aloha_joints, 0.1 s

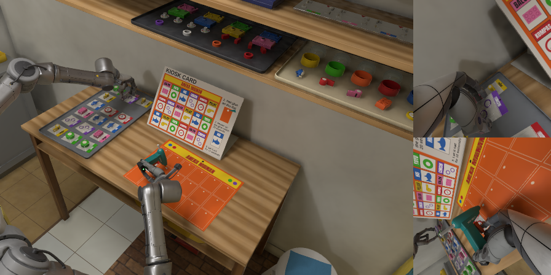R joints 34 36 -32 114 69 -56 132, 634 -8 87, 2 100 5, 46 3 -88, 43, tips 14 26 137, 28 106 137, 8 65 129, -15 64 127. L joints 90 54 -109 60 88 -36 46, 869 428 79, 2 0 -100, -98 -19 -2, 46, tips 13 -18 134, 26 -80 136, 7 -81 135, -11 -44 68. Torso joints 611. Base. Camera 93 -716 1063, 58 45 -68, 68 -73 9
[1.568, 0.937, -1.911, 1.047, 1.544, -0.622, 0.803, 0.45, 0.013, -0.018, 0.134, 0.026, -0.080, 0.136, 0.007, -0.081, 0.135, -0.011, -0.044, 0.068, 0.601, 0.628, -0.560, 1.996, 1.212, -0.985, 2.307, 0.42, 0.014, 0.026, 0.137, 0.028, 0.106, 0.137, 0.008, 0.065, 0.129, -0.015, 0.064, 0.127, 0.611, 0.000, 0.000, 0.000]

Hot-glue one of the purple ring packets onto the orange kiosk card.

[1.591, 0.953, -1.939, 1.110, 1.488, -0.630, 0.906, 0.30, 0.014, -0.022, 0.133, 0.026, -0.078, 0.135, 0.007, -0.079, 0.135, -0.011, -0.044, 0.068, 0.615, 0.635, -0.552, 2.010, 1.215, -0.998, 2.327, 0.27, 0.022, 0.068, 0.123, 0.028, 0.105, 0.137, 0.006, 0.049, 0.120, -0.012, 0.049, 0.120, 0.612, 0.000, 0.000, 0.000]
